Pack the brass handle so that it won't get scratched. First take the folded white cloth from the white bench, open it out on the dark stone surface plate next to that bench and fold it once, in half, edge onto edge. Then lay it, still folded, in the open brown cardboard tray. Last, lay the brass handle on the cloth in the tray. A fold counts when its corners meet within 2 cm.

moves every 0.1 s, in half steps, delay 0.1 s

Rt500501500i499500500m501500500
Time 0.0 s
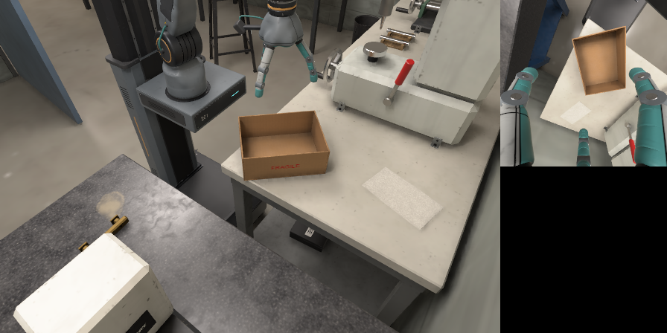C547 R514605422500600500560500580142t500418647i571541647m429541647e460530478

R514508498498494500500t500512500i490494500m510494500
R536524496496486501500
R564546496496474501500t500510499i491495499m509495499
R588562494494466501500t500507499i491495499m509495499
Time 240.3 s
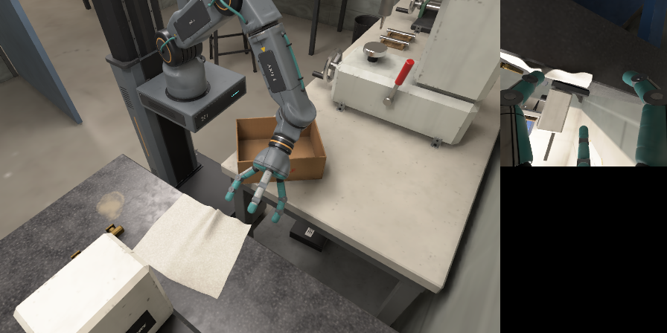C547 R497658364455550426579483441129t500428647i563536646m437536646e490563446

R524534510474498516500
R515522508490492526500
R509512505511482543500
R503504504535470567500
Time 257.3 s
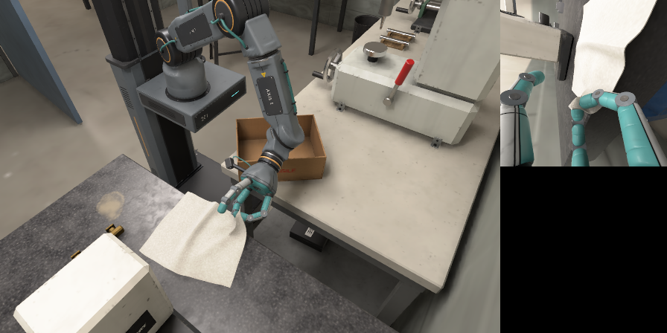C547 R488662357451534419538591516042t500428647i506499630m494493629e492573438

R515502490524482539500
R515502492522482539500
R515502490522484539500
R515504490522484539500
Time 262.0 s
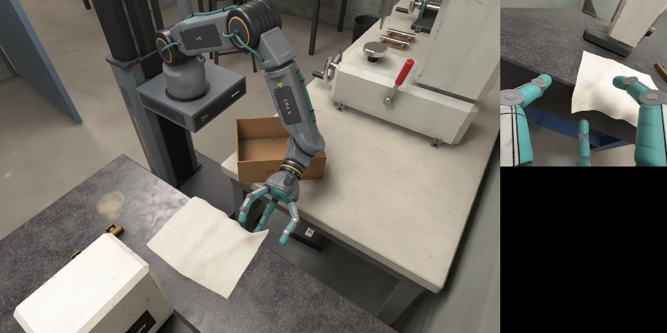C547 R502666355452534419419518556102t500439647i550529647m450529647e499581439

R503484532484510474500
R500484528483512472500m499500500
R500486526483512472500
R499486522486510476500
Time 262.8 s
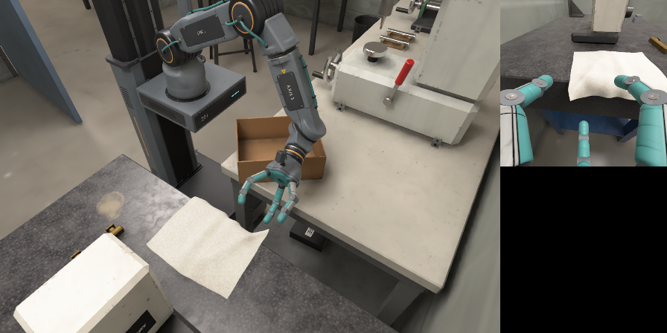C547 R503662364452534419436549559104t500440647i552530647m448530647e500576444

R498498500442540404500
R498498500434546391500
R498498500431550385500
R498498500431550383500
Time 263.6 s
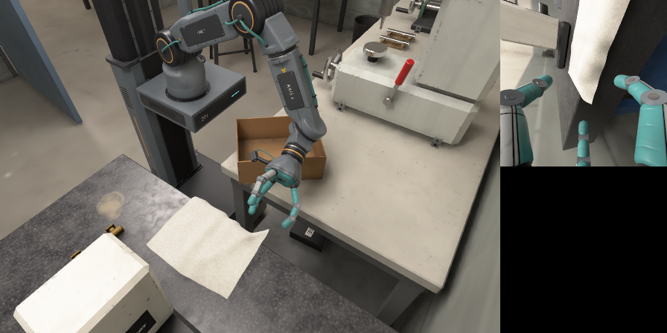C547 R503662364452534419550587507104t500440647i552530647m448530647e500576445

R498498502431550383500
R498498500431550383500
R498498500429550384500
R498498500429550384500
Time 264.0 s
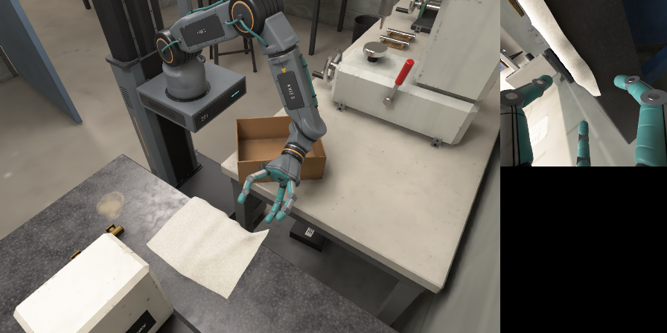C547 R503662364452534419587532462104t500440647i552530647m448530647e500575445

R498498500431550383500
R500498500431548383500
R498498500431548385500
R498498500439542398500
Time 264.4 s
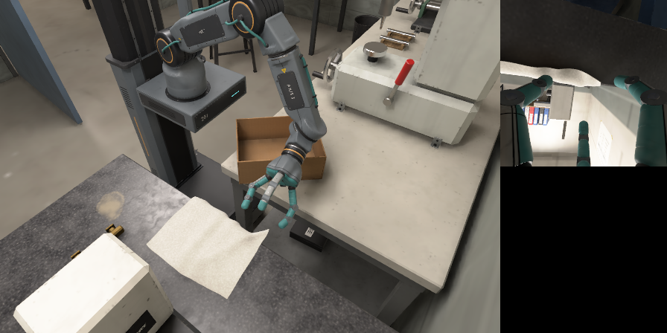C547 R503662364452534420568458441104t500440647i552530647m448530647e500576445

R498496500450536415500
R494486499475524441500
R487474496500514462500
R478462491520506475500
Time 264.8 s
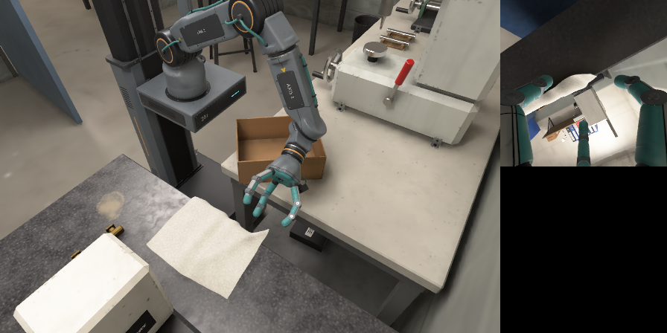C547 R503662364452535420523417450104t500440647i552530647m448530647e500575445

R474452488531502477500
R472446486537500478500
R471444484539500476500
R469446485541500475500
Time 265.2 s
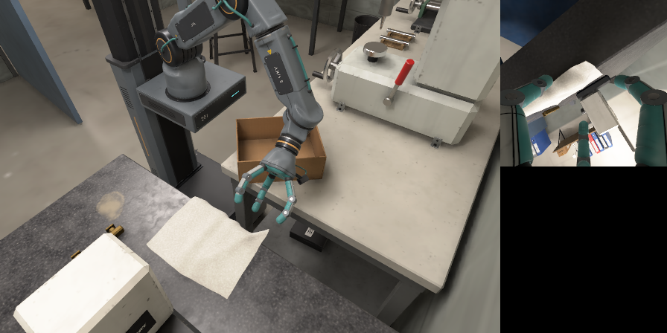C547 R499656362456552427510422438104t500440647i552530647m448530647e491564446

R467450483541500475500
R464456479539498476500
R462462478539498476500
R457470474539500476500
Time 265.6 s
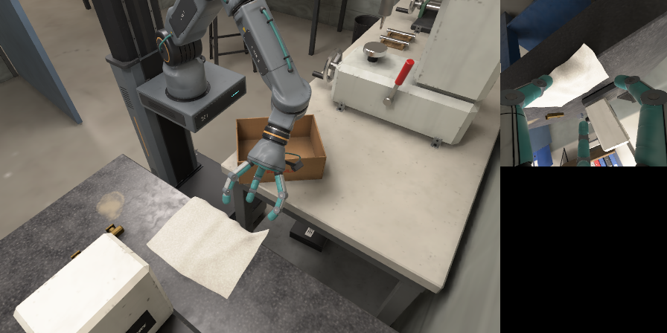C547 R494648360464573441501437422104t500440647i552530647m448530647e479554446

R455480471539500476500
R448490468541500475500
R444500464541500475500
R441506463541500475500
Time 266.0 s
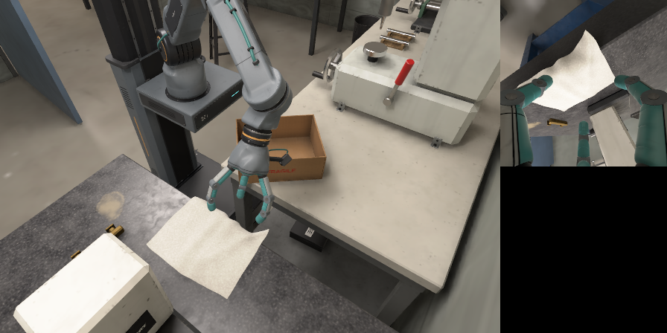C547 R487645356475588459493456410104t500440647i552530647m448530647e470553442

R439510461538498474500
R439512461538498474500
R439516461537498476500
R444530464535498478500
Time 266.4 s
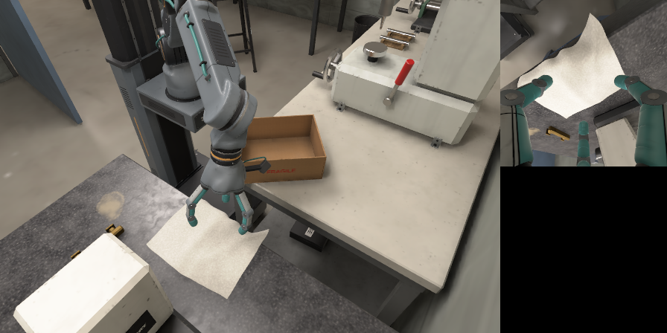C547 R478647350488597480489479403104t500440647i552530647m448530647e461559432

R451544471531500481500
R467554481520500487500
R482556491511500492500
R493540497
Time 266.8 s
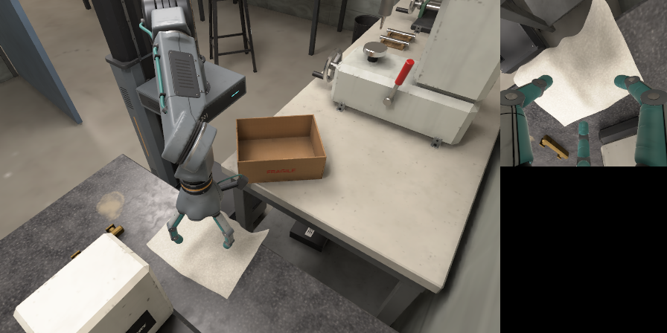C547 R470653345499600498488498401104t500440647i552530647m448530647e455571421

hold
hold
hold
hold
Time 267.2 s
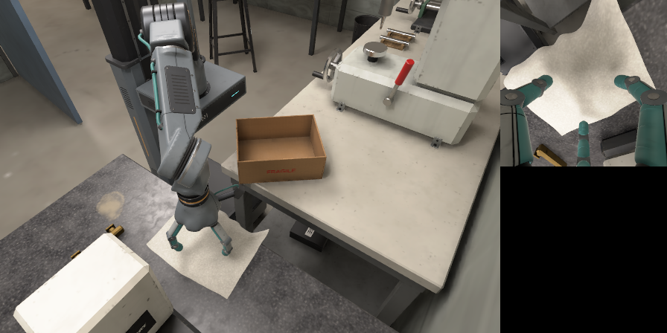C547 R469659345500600500488500401104t500440647i552530647m448530647e454574419

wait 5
R500506502
R500514502
R500520502
R500520502
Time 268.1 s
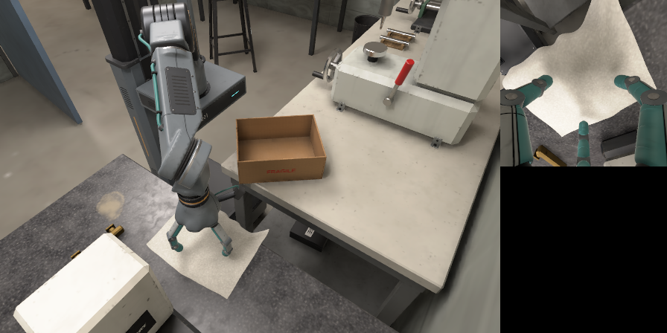C547 R469660345500600500488500401104t500440647i552530647m448530647e454574419

hold
hold
hold
hold
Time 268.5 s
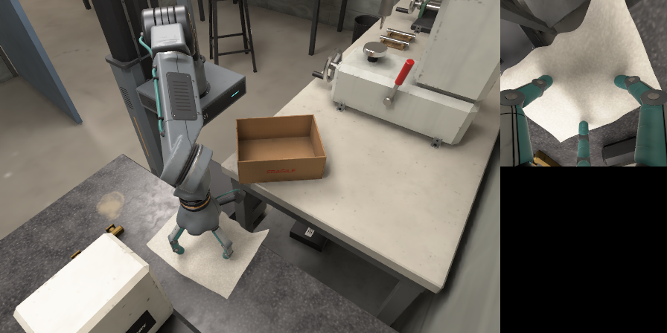C547 R469662345500600500488500401104t500440647i552530647m448530647e454575419

R500500502
R500504502
R500508500
R500510500
R500510500
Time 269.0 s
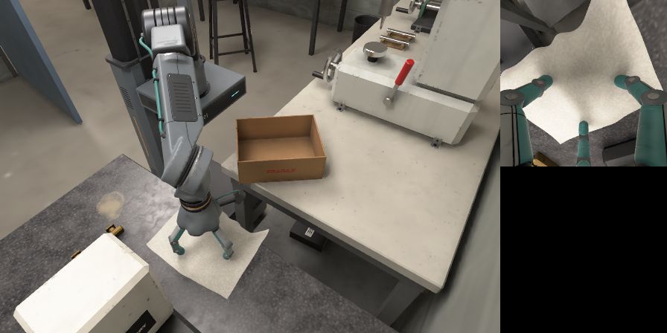C547 R469664345500600500488500401104t500440647i552530647m448530647e454576418

R498508502
R500498502
hold
hold
hold
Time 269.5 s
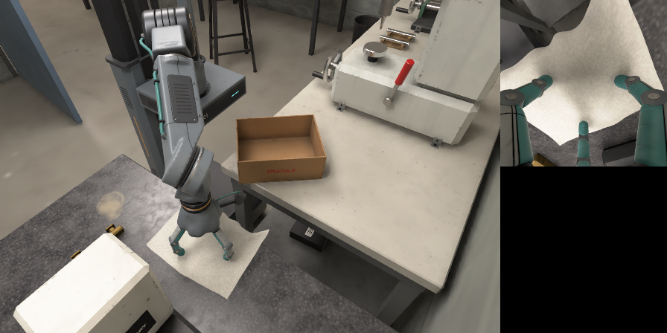C547 R469664345500600500488500401104t500440647i552530647m448530647e454576418

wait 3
R498502502
R498508502
R498512502
R500514502
hold
hold
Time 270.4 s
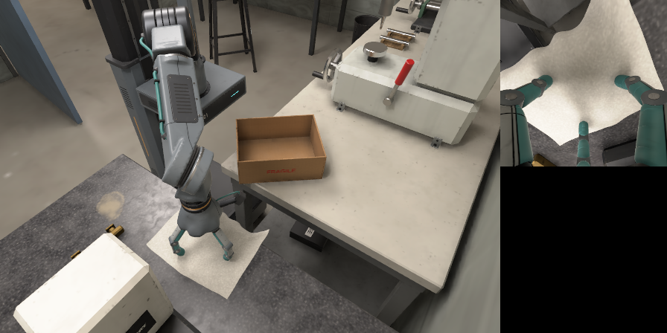C547 R469664345500600499488499401104t500440647i552530646m448530646e454576418

hold
R500516502502496500500
R500516502502488500500
R500516500502478500500m500501500
R500514500502468500500i501500501m501501500
R500514500502462498500i501499501m502502500
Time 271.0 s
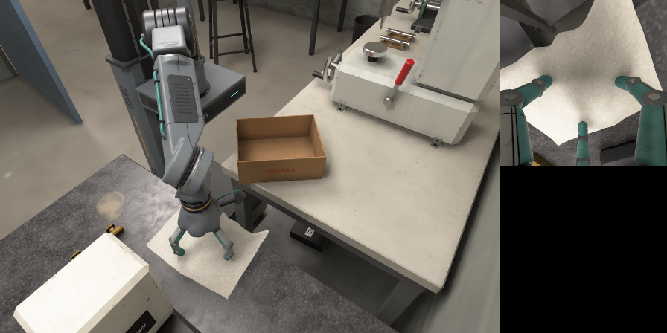C547 R469664345500600499493499400105t500440647i551531646m447529646e455576418

R502516502502460500500t500501500
R502516502502460500500i501497501
R502516502500460500500m503502501
R502516502500458500500i501496501
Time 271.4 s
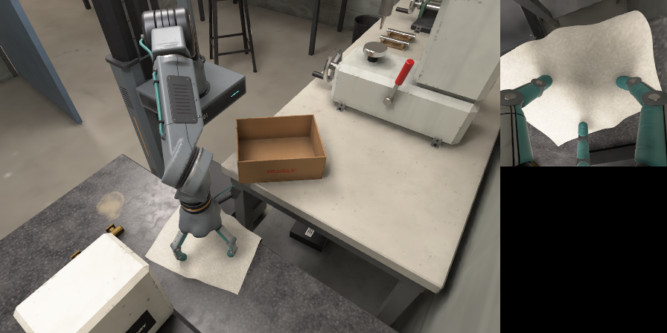C547 R470664345500600499513499401106t500440647i552533647m447530646e454576418

R502516500502458500500i500495500
R502516500502458500500m503501501
R502516500502458500500m504501501
R502516502502458500500
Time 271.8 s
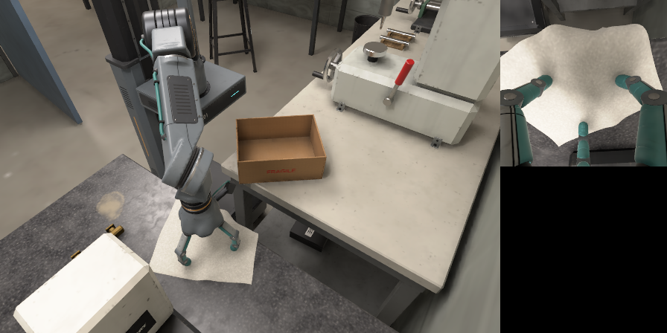C547 R470664345501600499535499406106t500440646i553530647m447530646e454577418

R500516500502458500500
R500516500502458500500
R498516500502458500500m504501501
R498516500502458500500
